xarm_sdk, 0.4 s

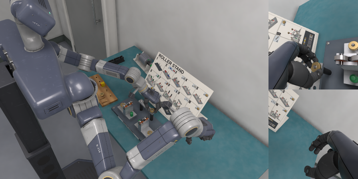R 370 -520 368, 0 0 -100, 100 0 0, 37, tips 15 21 124, 24 73 125, 6 73 125, -10 41 66, -22 39 60. L 480 -162 112, 1 0 -100, -56 83 0, 16, tips 23 -34 123, 24 -68 126, 5 -63 124, -10 -41 57, -22 -41 51. Base. Camera -109 -775 1130, 42 56 -71, 79 -61 0
right.set_servo_cartesian([370.4, -519.8, 368.1, -180.0, -0.2, 90.1])
right.set_gripper_position(328)
right.move_thumb(14.5, 20.8, 124.2)
right.move_index(23.7, 72.6, 125.4)
right.move_middle(6.0, 72.9, 124.9)
right.move_ring(-9.9, 40.6, 65.7)
right.move_little(-21.5, 39.0, 59.5)
left.set_servo_cartesian([480.4, -161.7, 111.9, -179.8, 0.3, -146.0])
left.set_gripper_position(139)
left.move_thumb(22.9, -34.5, 122.5)
left.move_index(24.0, -67.6, 125.6)
left.move_middle(4.5, -62.7, 124.5)
left.move_ring(-9.7, -41.0, 56.9)
left.move_little(-21.7, -41.2, 51.3)
base.move(0.0, 0.0, 0.0)

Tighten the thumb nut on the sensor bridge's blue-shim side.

right.set_servo_cartesian([370.0, -519.8, 368.2, -180.0, -0.2, 90.1])
right.set_gripper_position(330)
right.move_thumb(14.7, 20.8, 124.3)
right.move_index(23.6, 73.1, 125.0)
right.move_middle(6.7, 72.1, 125.1)
right.move_ring(-9.9, 40.6, 65.8)
right.move_little(-21.3, 39.0, 59.6)
left.set_servo_cartesian([479.0, -162.1, 112.3, -179.9, -0.2, -165.1])
left.set_gripper_position(7)
left.move_thumb(8.7, -55.7, 112.9)
left.move_index(21.0, -47.6, 118.6)
left.move_middle(5.5, -52.1, 119.5)
left.move_ring(-10.7, -43.6, 55.4)
left.move_little(-21.7, -41.9, 50.7)
base.move(-0.2, -0.1, 0.0)
